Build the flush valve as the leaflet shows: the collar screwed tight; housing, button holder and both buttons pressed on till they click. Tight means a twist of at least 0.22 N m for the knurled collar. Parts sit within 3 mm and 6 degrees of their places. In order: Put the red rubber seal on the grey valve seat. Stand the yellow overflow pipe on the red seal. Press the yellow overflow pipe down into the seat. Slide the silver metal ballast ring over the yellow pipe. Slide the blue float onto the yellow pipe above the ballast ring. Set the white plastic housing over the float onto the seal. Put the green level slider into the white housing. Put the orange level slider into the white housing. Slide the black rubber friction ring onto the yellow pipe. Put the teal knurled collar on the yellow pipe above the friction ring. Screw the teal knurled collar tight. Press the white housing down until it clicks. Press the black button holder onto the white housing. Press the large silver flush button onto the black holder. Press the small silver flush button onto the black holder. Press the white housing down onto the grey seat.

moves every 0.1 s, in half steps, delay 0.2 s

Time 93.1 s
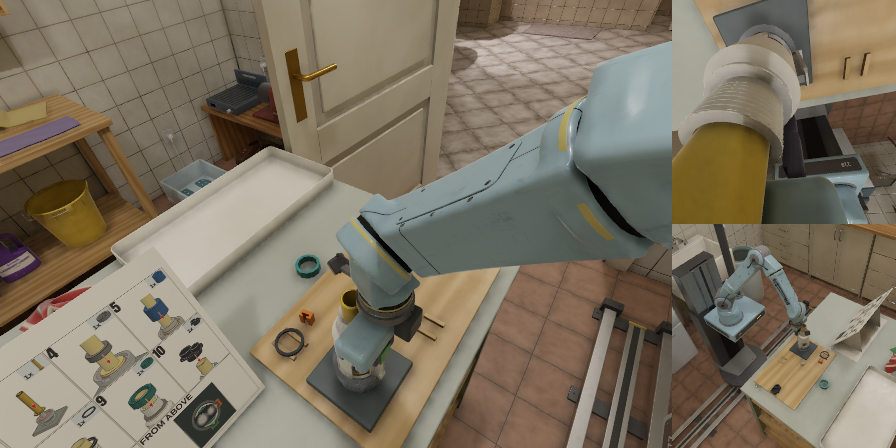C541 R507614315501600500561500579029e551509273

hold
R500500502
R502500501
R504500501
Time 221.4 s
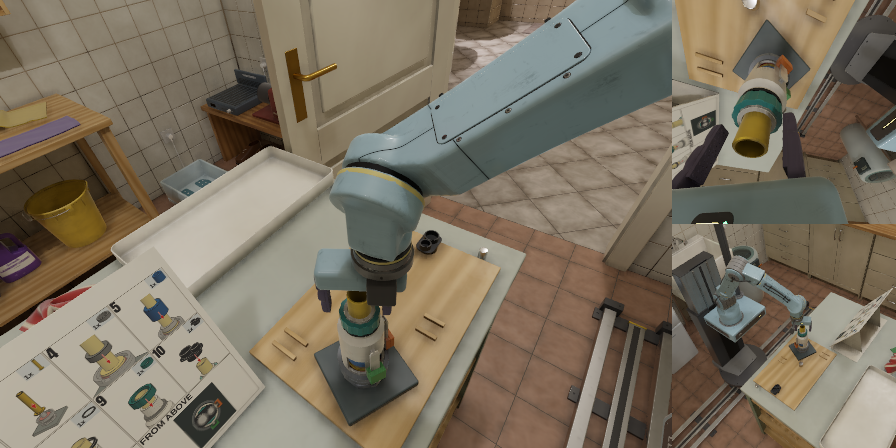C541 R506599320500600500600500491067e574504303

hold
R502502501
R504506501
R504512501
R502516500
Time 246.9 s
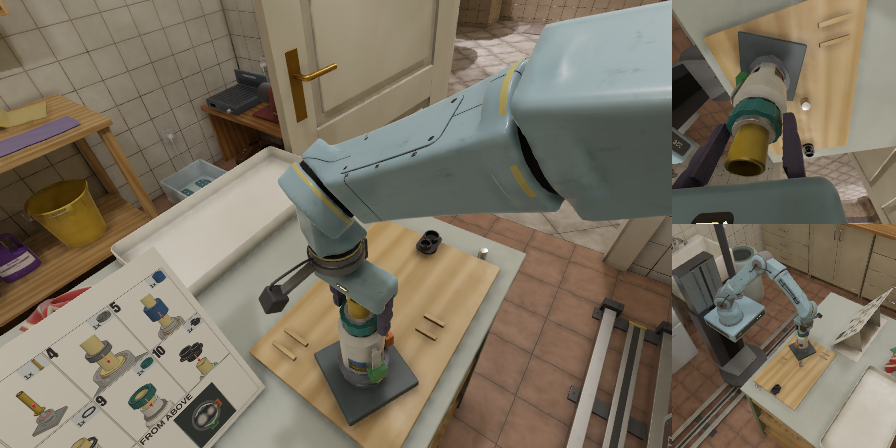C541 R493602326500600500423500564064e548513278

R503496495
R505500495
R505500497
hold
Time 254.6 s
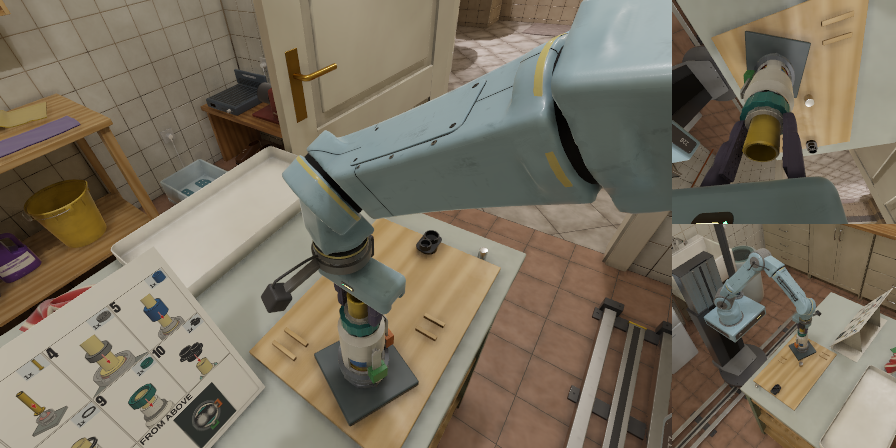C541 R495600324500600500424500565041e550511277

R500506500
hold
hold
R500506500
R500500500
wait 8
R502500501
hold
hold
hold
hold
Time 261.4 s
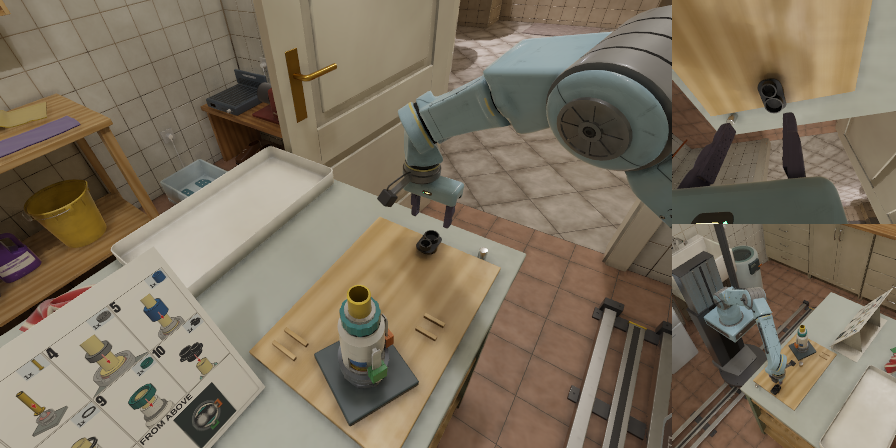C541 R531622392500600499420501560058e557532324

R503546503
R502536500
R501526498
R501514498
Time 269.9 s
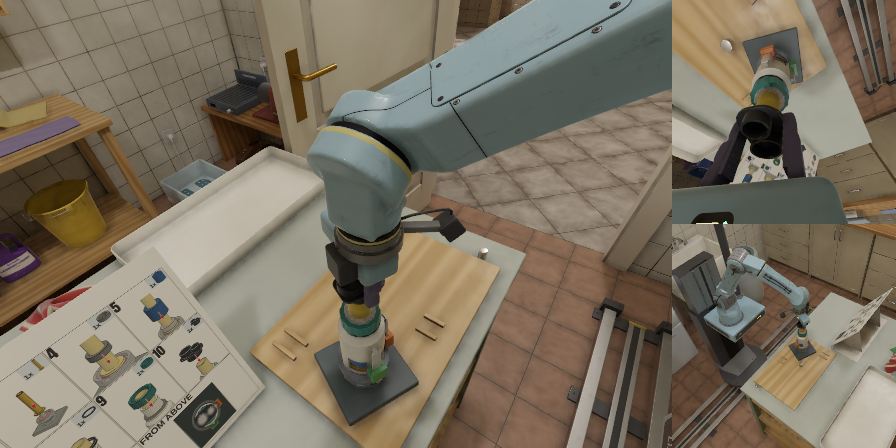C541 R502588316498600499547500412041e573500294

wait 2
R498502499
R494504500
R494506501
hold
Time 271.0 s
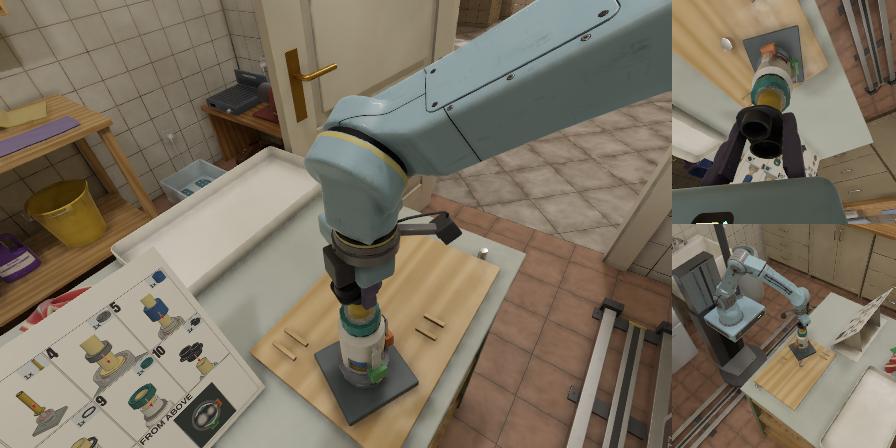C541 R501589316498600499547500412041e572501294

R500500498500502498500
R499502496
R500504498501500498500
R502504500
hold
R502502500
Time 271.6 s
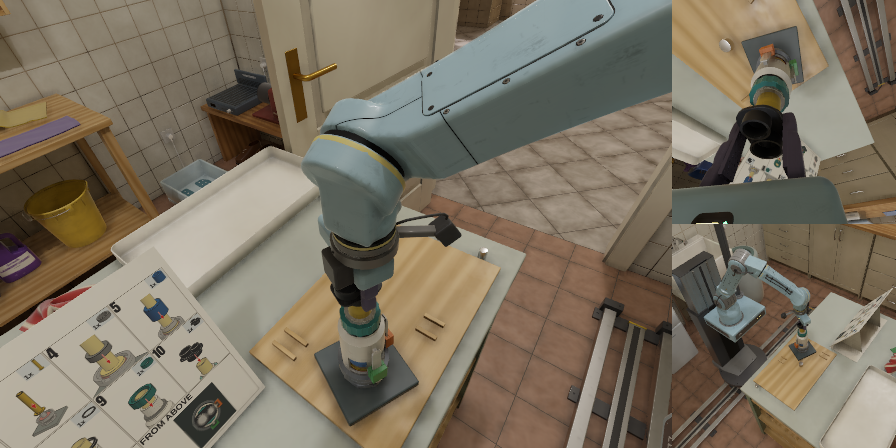C541 R501589316499600500547500412041e571501294

hold
R500504500
hold
R500504498
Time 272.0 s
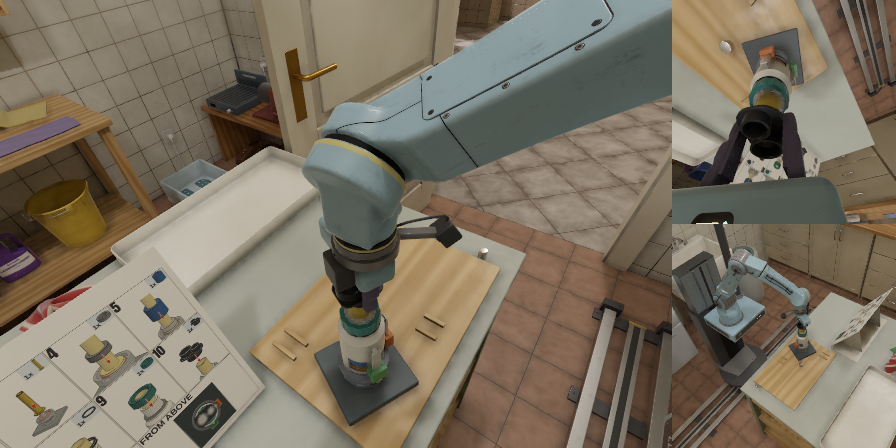C541 R502590316500600500547500412041e571501294

hold
R500504500
hold
hold
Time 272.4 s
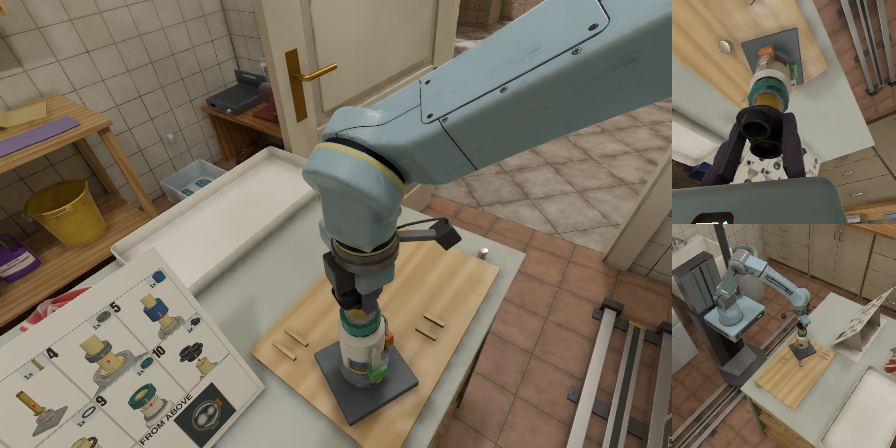C541 R502590316500600500547500412041e571501294

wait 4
R500502500
R500504500
hold
R500506500
hold
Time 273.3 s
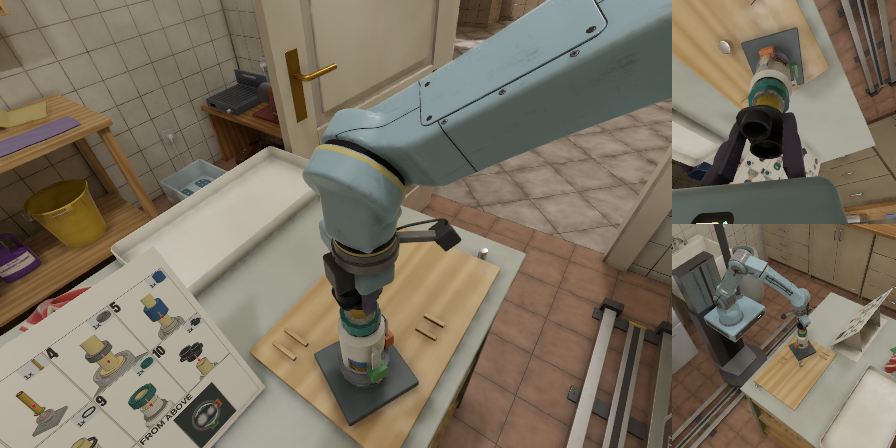C541 R502591316499600500547500412041e570502294

R500506500
R502506500
R501508498
R500508498
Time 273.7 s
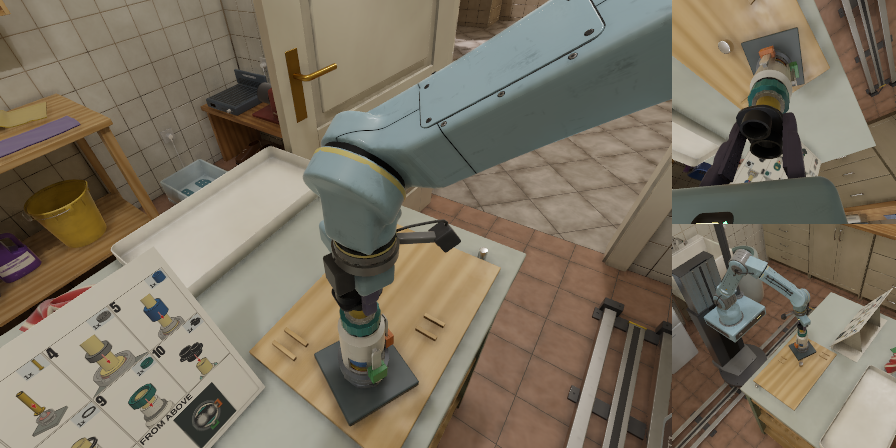C541 R502591316499600500547500412041e570502294

R498508500
R500500500
hold
hold
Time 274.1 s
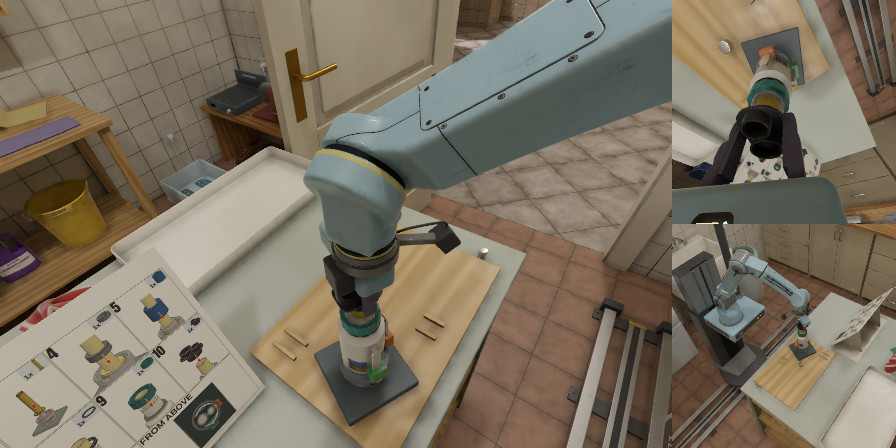C541 R501592316499600500547501412041e570502294

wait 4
R500502500
R500504500
hold
R500506502
R500508502
hold
R498510500
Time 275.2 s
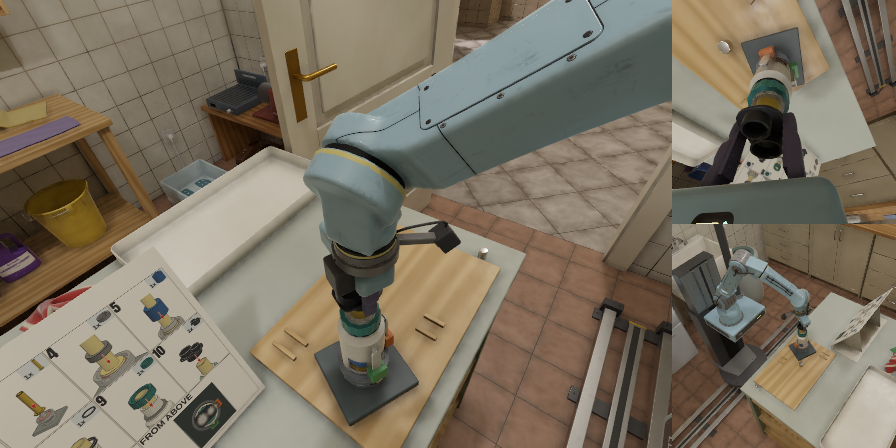C541 R502592316499600500547501412041e570502294

R498512500
hold
R500512500
hold
R500510502
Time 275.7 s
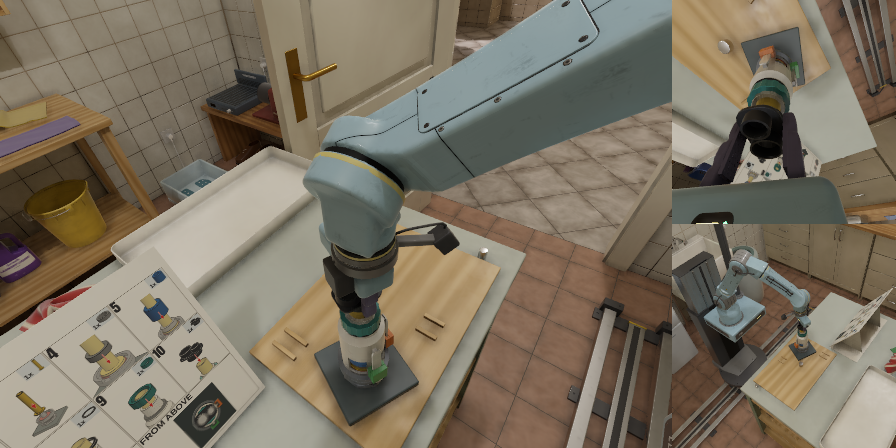C541 R501592316499600500547501412041e570502294

R500510502
R500500500500500500500
hold
hold
hold
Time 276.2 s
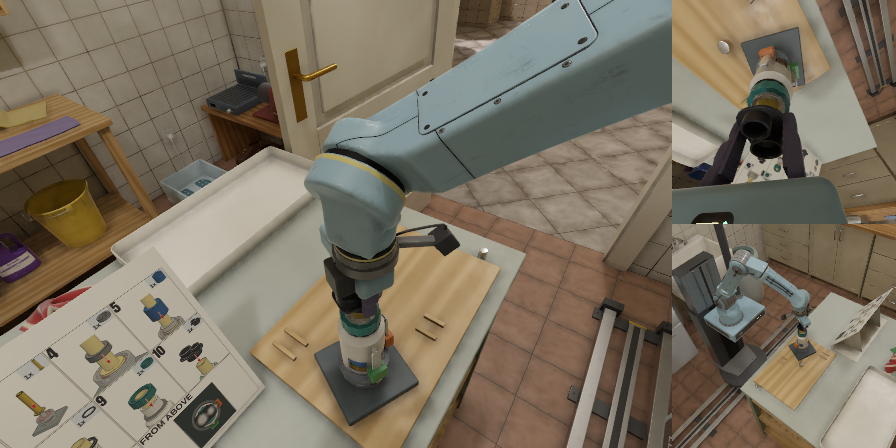C541 R501593316499600500547501412041e570502294

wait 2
R500500502498500499500
hold
R500498500
hold
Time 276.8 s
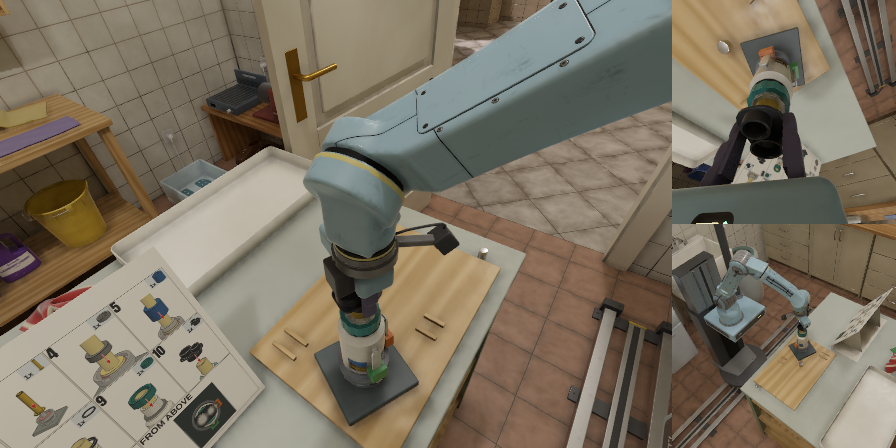C541 R501593316500600499547500412041e570502295

R500496500
hold
hold
hold
hold
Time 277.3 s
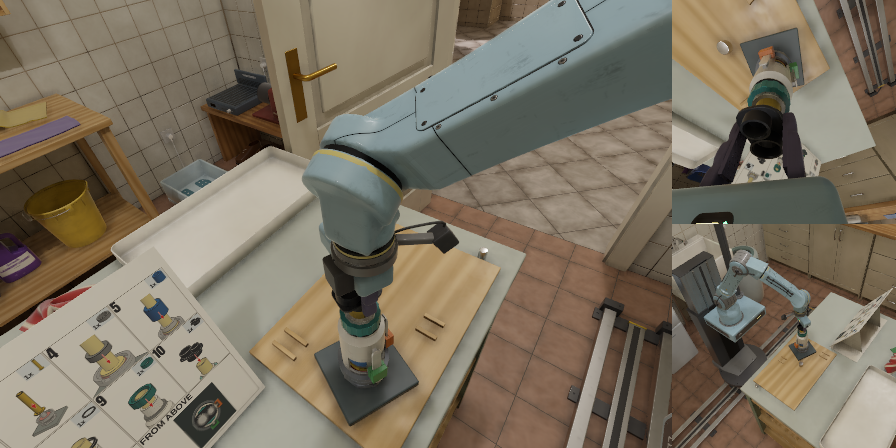C541 R501592316500600499547499412041e570502295

hold
R500500500
R500502500
hold
R500502500
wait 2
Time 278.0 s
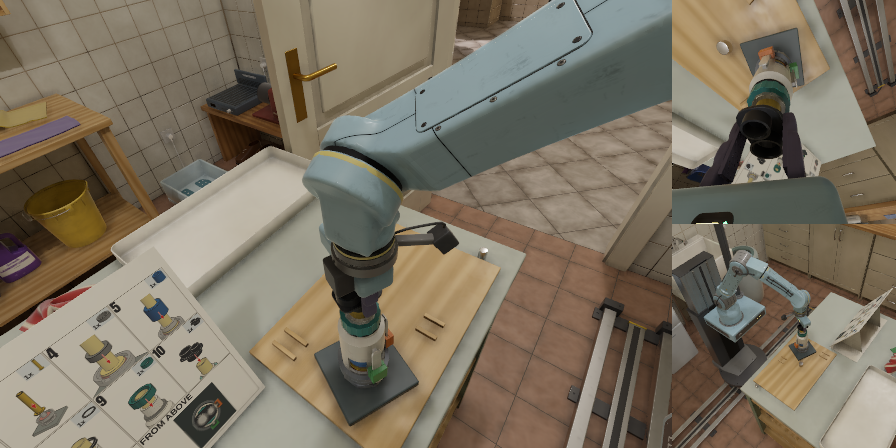C541 R501593316500600499547499412041e570502295

R500502500
hold
hold
R500502500500500500514
R502502500500500500512
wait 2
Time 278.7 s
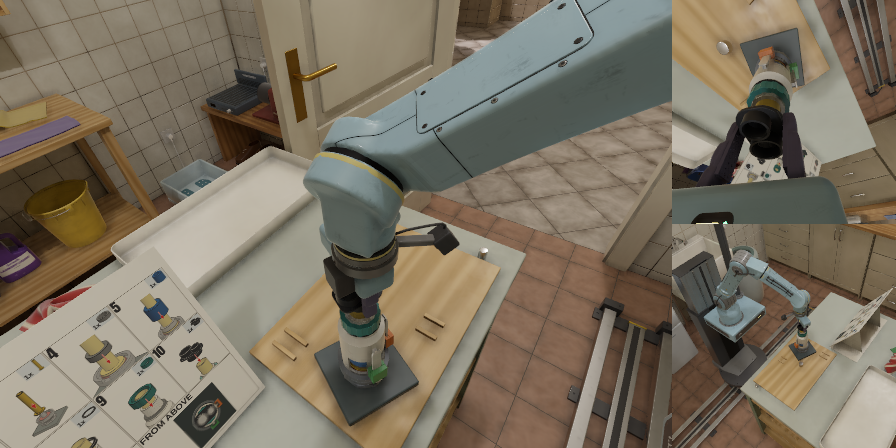C541 R502593316500600499547500412049e570502295

R500498498
hold
R501498496
R502498493
R502490493
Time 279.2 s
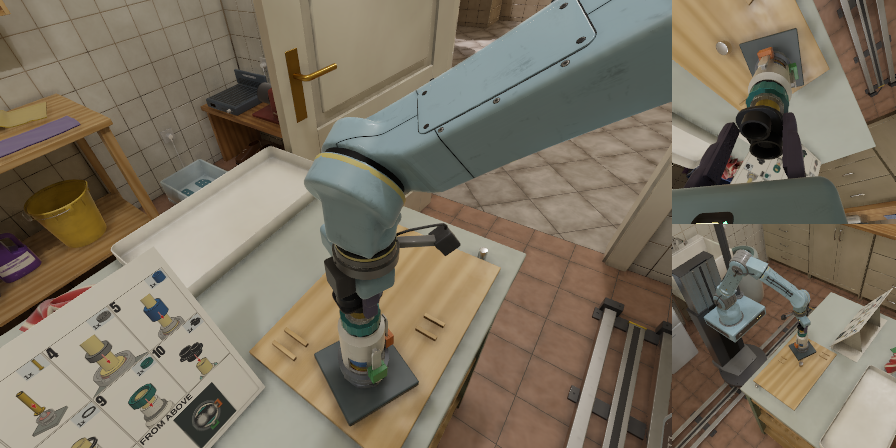C541 R502593316500600499547500412053e570502295

R500478498
R500466502
R503456505
R505460519500494500500
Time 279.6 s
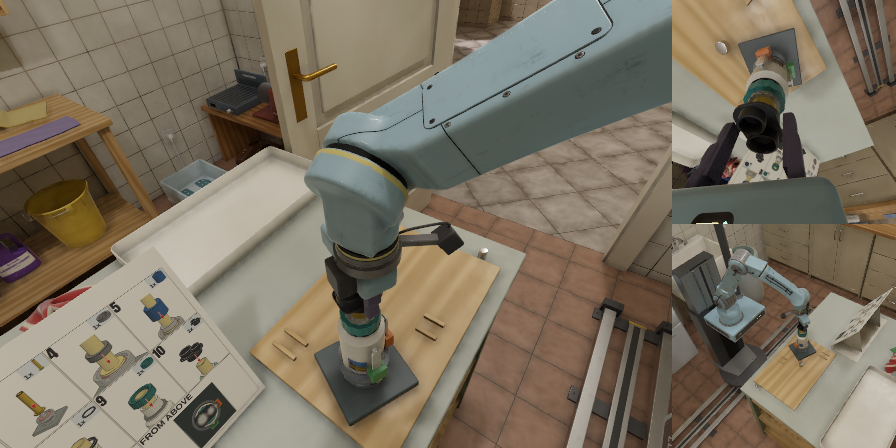C541 R502591315500600499547500412053e571501293

R506476542499480502500
R509494562497472503500
R512502573497468503500
R513504575497468505500
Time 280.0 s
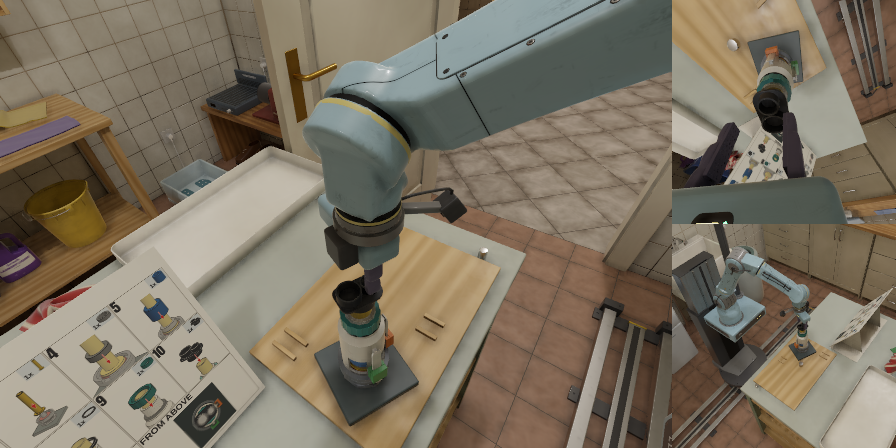C541 R503583318499600500550500413053e574500294

R515504577497468505500
R515506575499468502500
R511514569499470502500
R507530554497472503500
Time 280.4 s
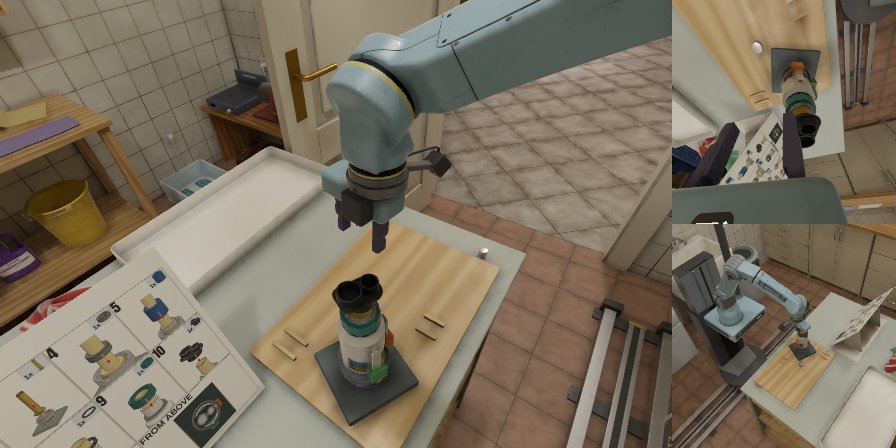C541 R506583336497600496572500430053e576503304

R505552536497476503500
R501568518497478503500
R501578510497478503500
R500582508497480503500
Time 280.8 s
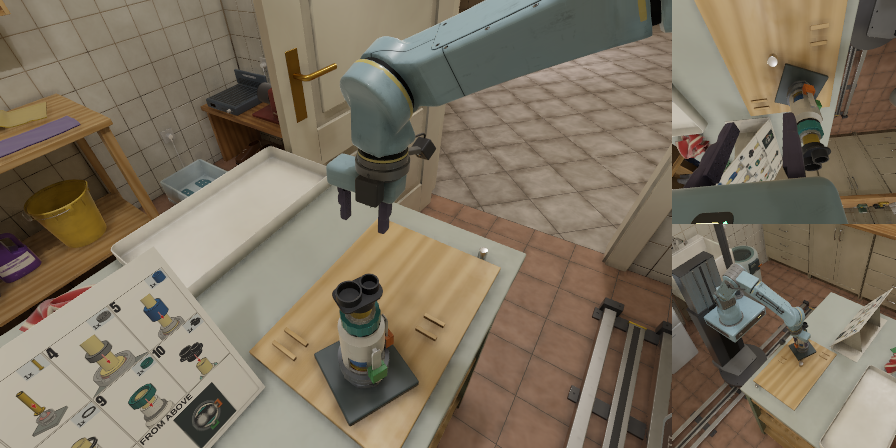C541 R508588347496600494584500446053e576509314

R497582505497480503500
R495578505496480501500
R498578507496482501500
R495574503497488503500
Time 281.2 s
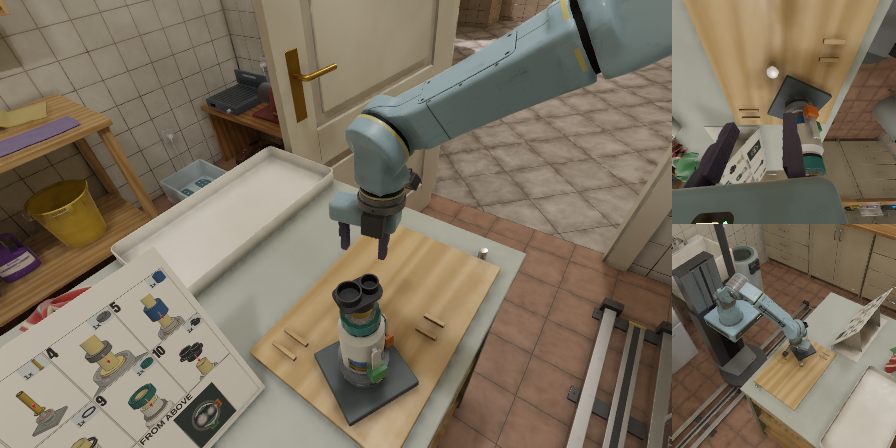C541 R507607350495599490592500462053e573517322

R495568495
R496560491
R496554493
R498542499
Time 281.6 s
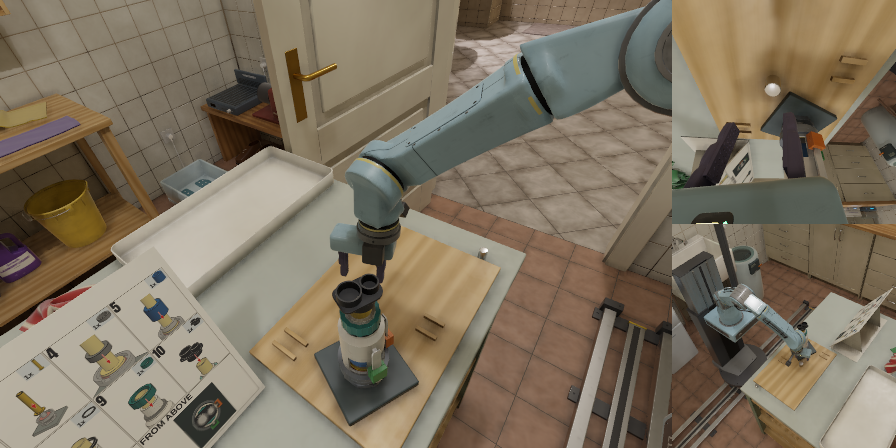C541 R506624350496599487596500471053e569526329

R500530498
R500518498
hold
R500500500
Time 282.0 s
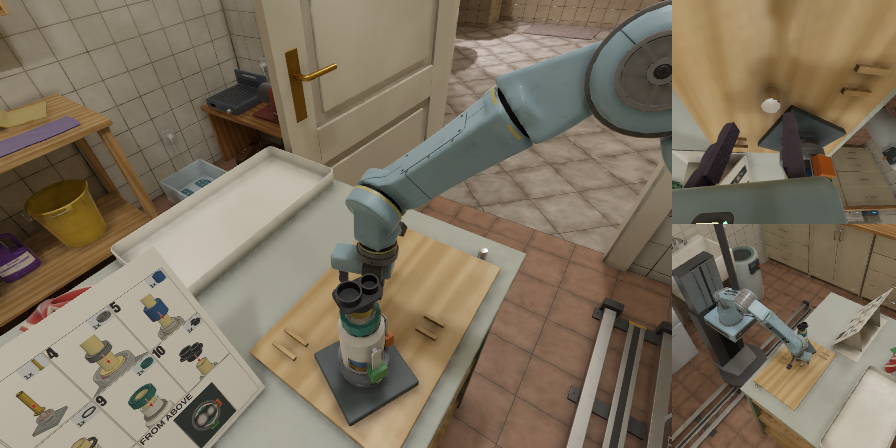C541 R506633349496599487596500471053e566531331

hold
R500500500
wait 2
R500506500500500500483
R500512500
R500518500
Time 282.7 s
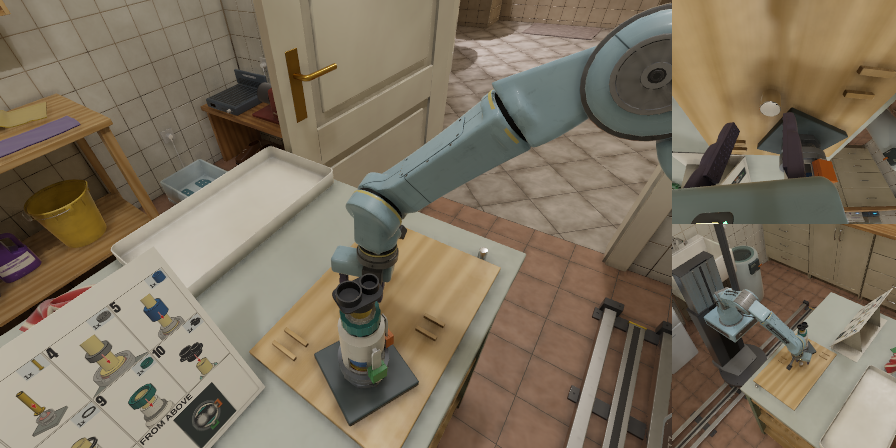C541 R506634349495599487596501471053e566531331

R498522499
R496524499500498498500
R496520499
R496514501
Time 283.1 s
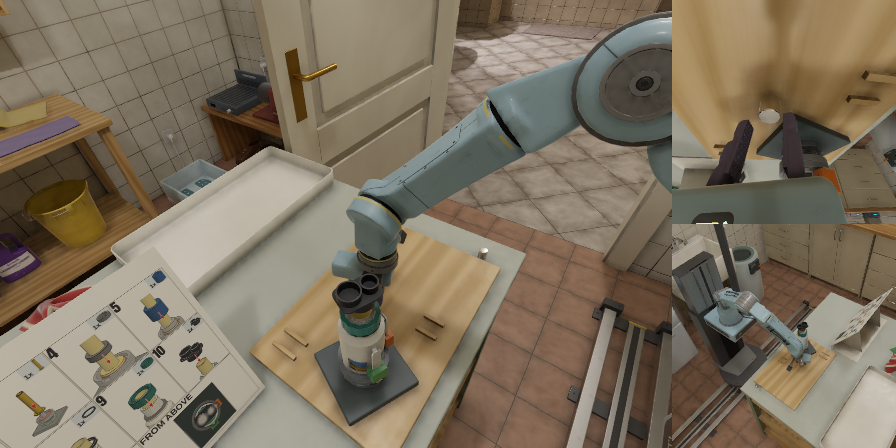C541 R506637349495599487596500470036e564533332

R496508501
hold
R500502500
hold
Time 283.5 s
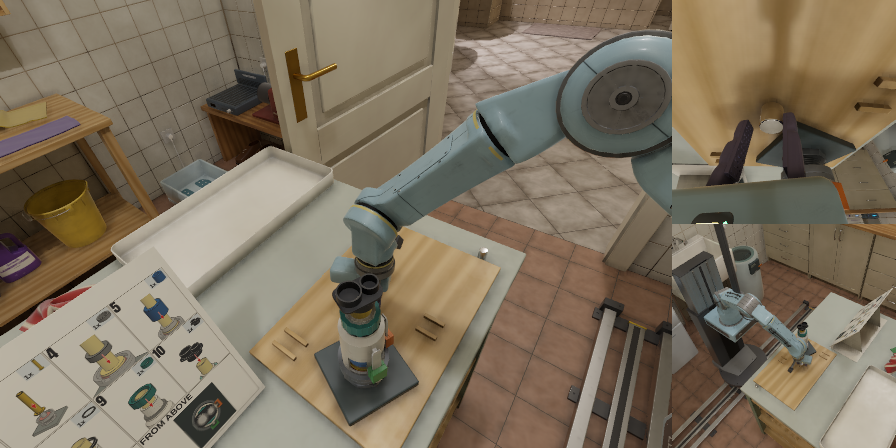C541 R505641349496599487596500471036e563536332

hold
hold
R500498502500502500464
hold
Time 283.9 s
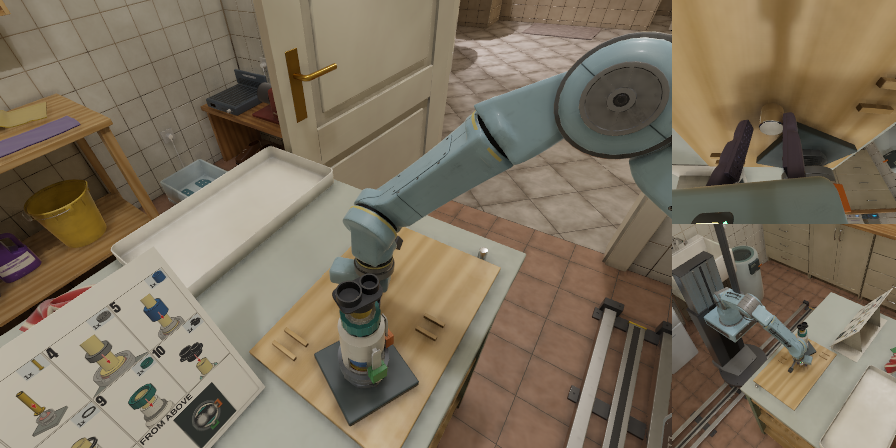C541 R505641349496599487596500471036e562536332

R500498502
hold
hold
R498500500
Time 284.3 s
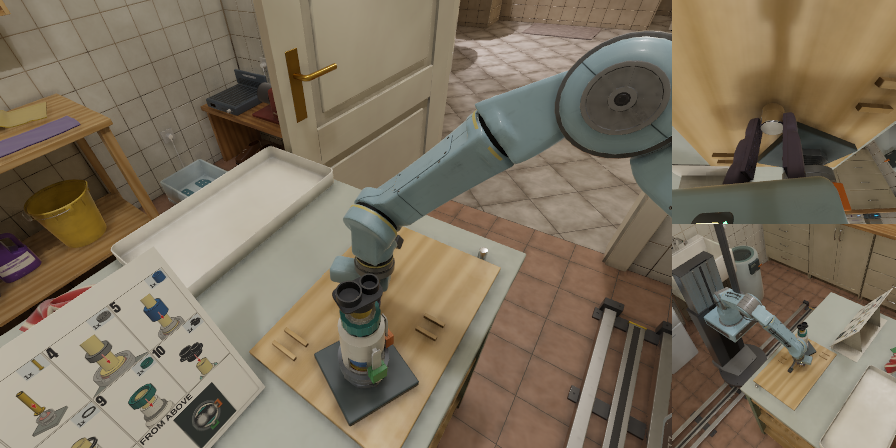C541 R505641349496599487596500470024e563536332

hold
hold
hold
R500488500
R502474501
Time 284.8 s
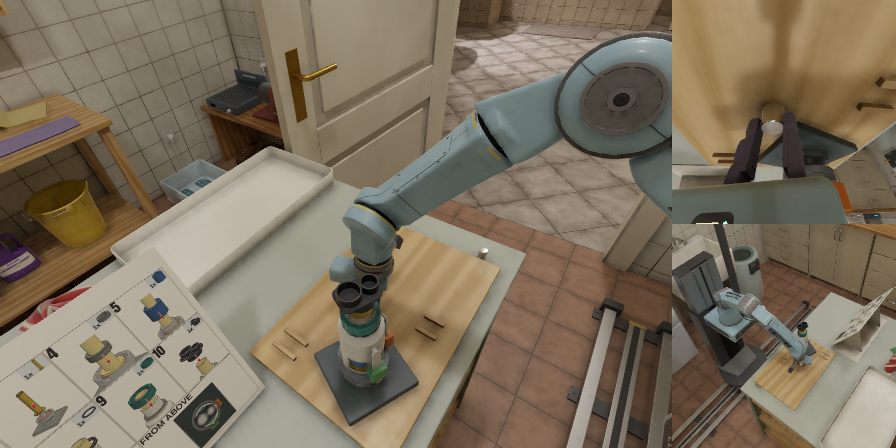C541 R504641349496599487596500471024e563536332

R504458501
R506448499500504500500
R503436497500508500500
R504426499500510500500
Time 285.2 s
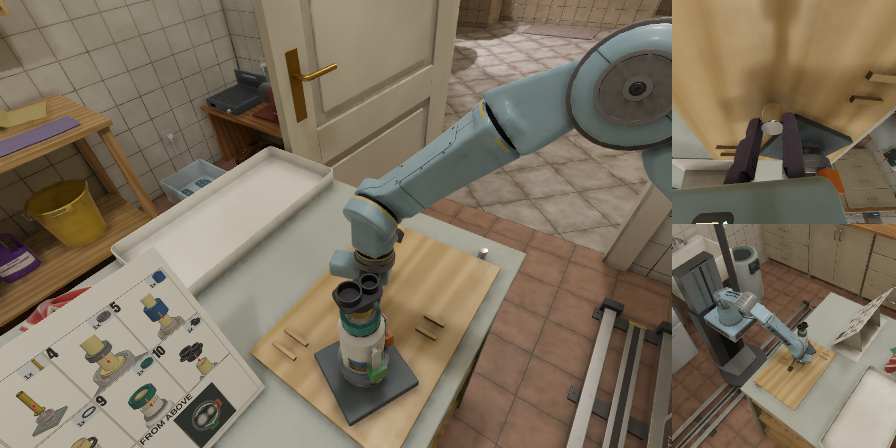C541 R505636350496599487596500470024e564533331

R503424503500512500500
R503426503500514500500
R504428501500514500500
R504428499500512500500
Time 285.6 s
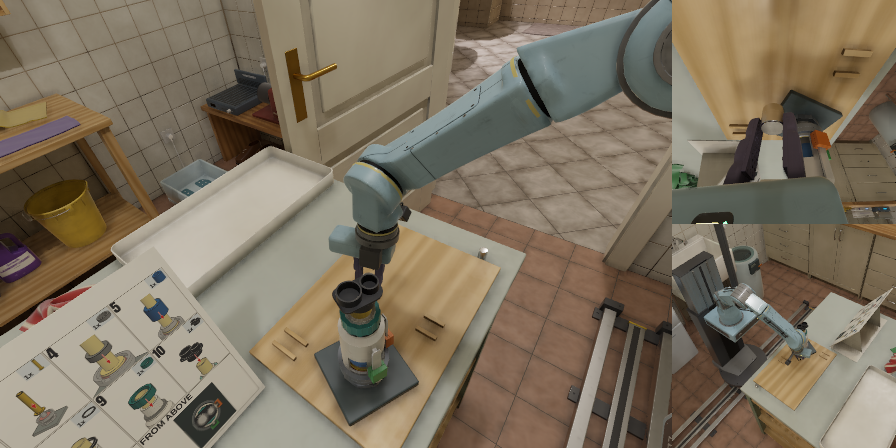C541 R506620350495599487593500463024e569524327

R504428501500512500500
R502432501500512500500
R500428498500514500500
R498428490500514498500
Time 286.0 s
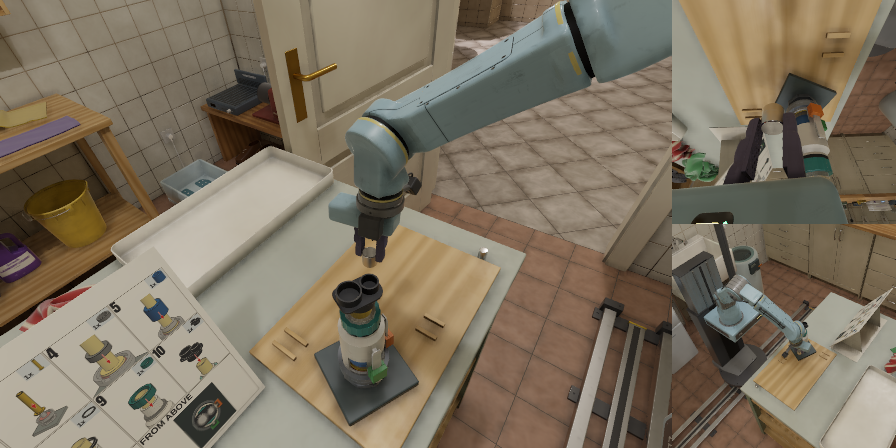C541 R507605350493599488589501455024e573516321

R496438476500520498500
R494448460500526500500
R490452451500526500500
R486452446500528500500
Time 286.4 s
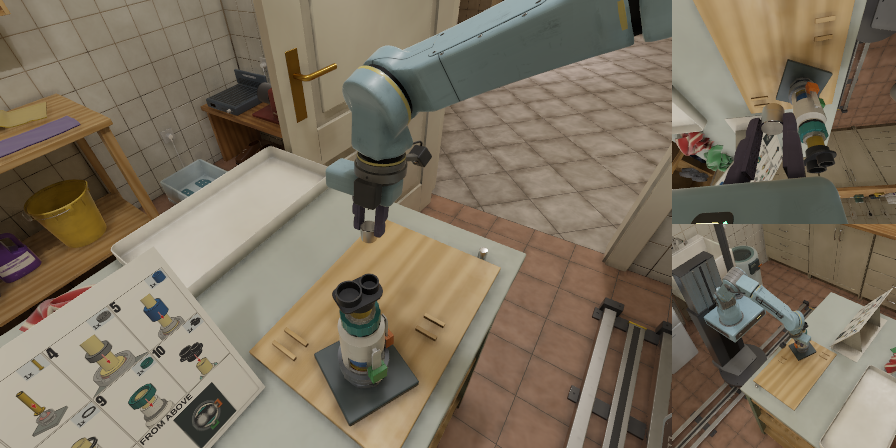C541 R506590347492599489583500444024e576509315

R486456446500528500500
R486458444500528500500
R483472440500526500500
R479486435498524500500
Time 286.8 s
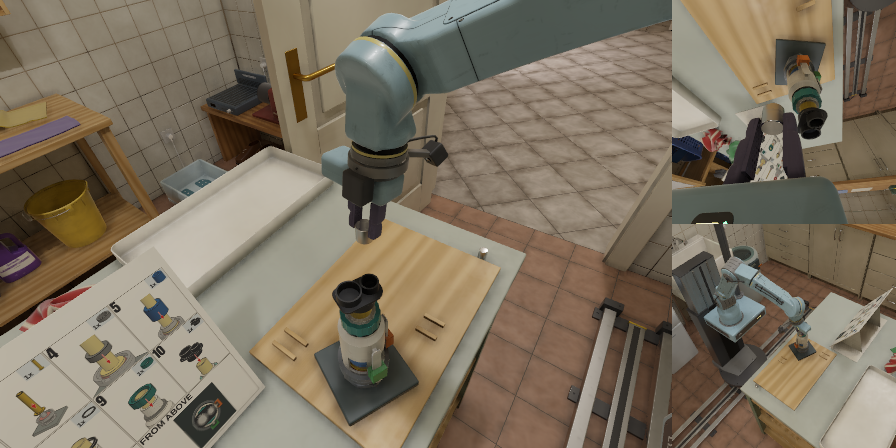C541 R504579336490599491569500427024e578503305

R478498438498522500500
R477502442500520500500
R482514455500514500500
R491522473500508500500
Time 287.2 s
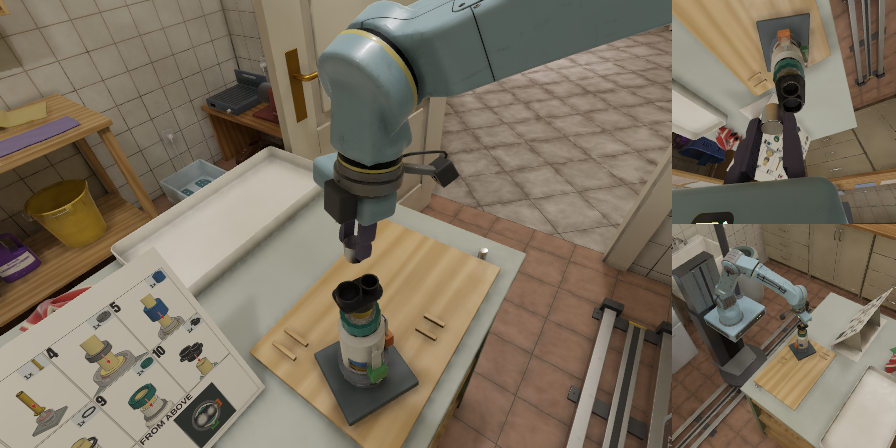C541 R500575323488599492554500416024e577499297

R498524490
R499520496500502500500
hold
R500504500
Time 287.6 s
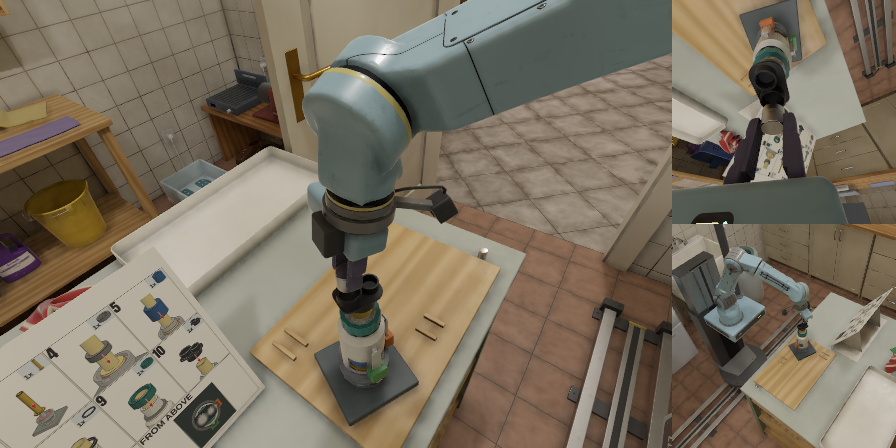C541 R497579316488599494548500412024e575499294

hold
hold
hold
R503502503
R504502507
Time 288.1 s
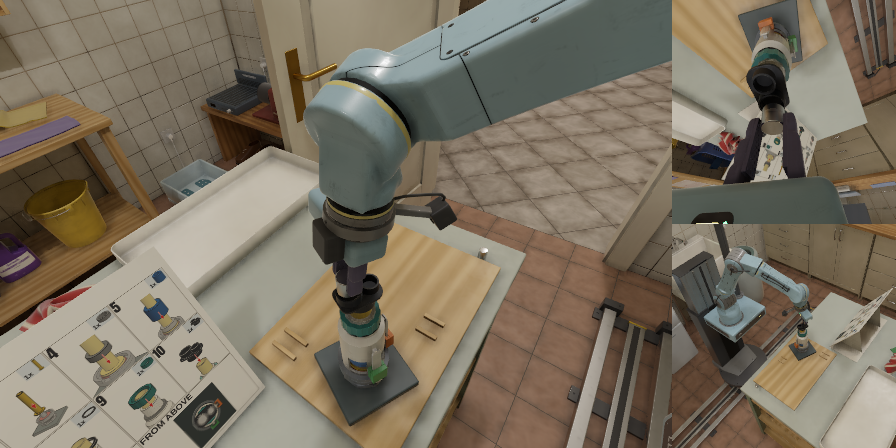C541 R497581316488599494547500412024e575499294

R501502506
R500502502
R500502500
hold
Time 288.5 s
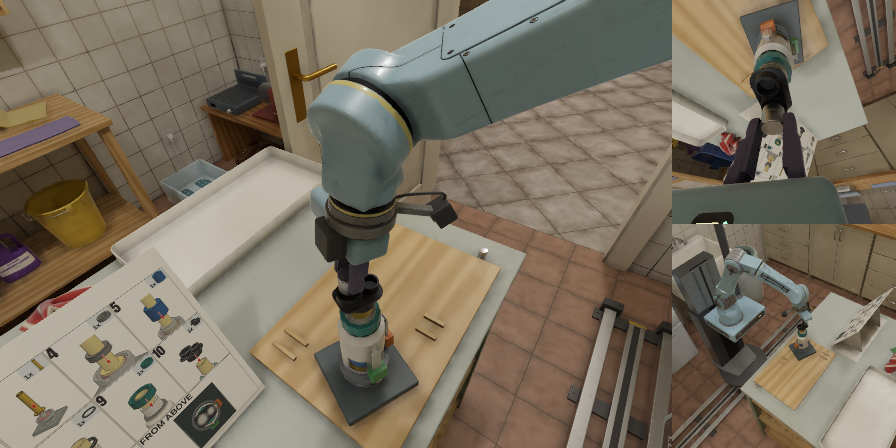C541 R498581317488599494547500412024e575499295

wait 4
R502502500
R502504500
R501502498
R502502500
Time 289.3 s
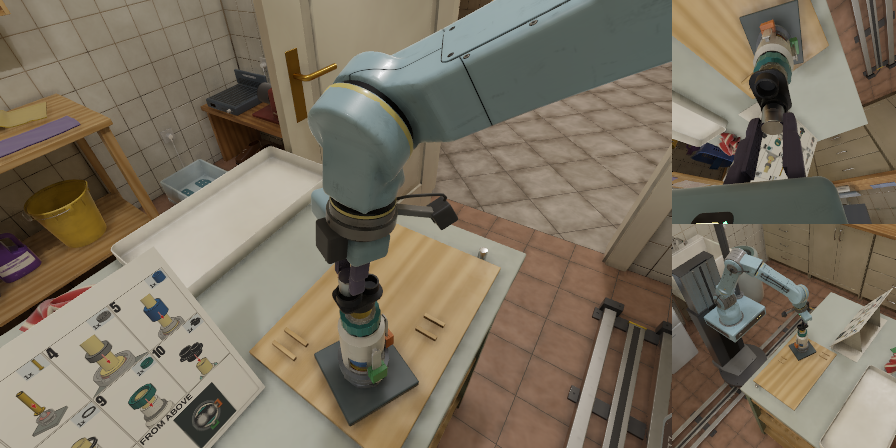C541 R498582317488599494547500412024e575499295

R500502500
R500504502
hold
R500502502
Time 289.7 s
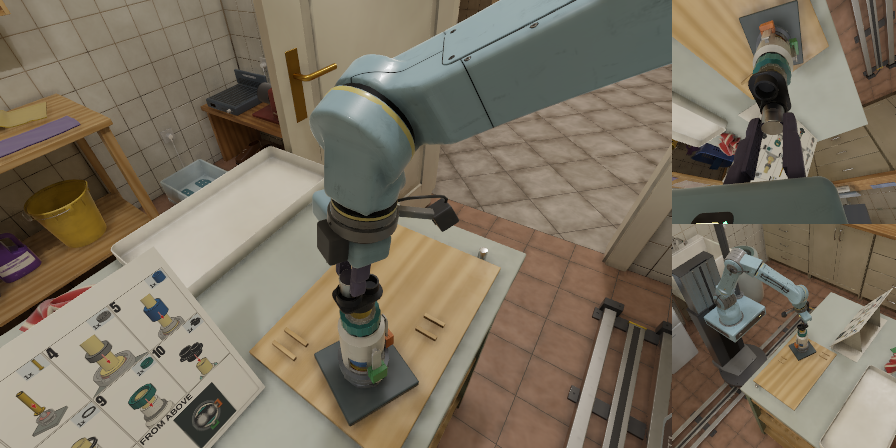C541 R498582316488599494547500412024e575499295

hold
R500504500
R500504500
hold
R500504502500500500500
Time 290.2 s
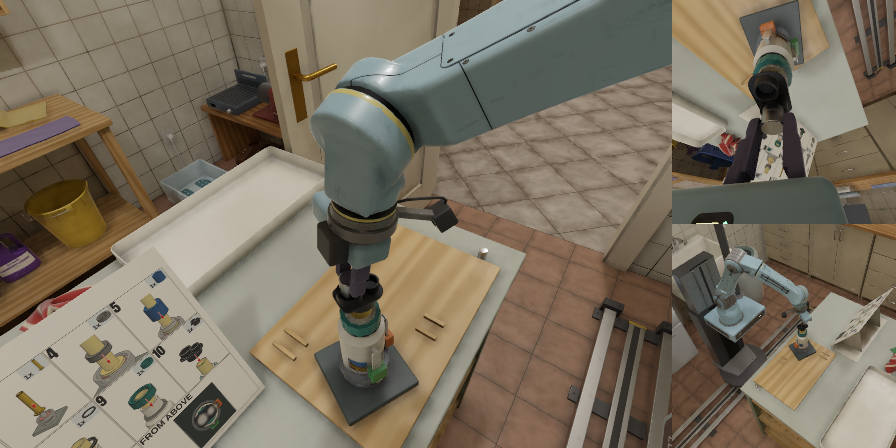C541 R498583317488599494547500412024e575500295

hold
R500500500
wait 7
R500502500
hold
R502504500
R502506500
hold
R500504502
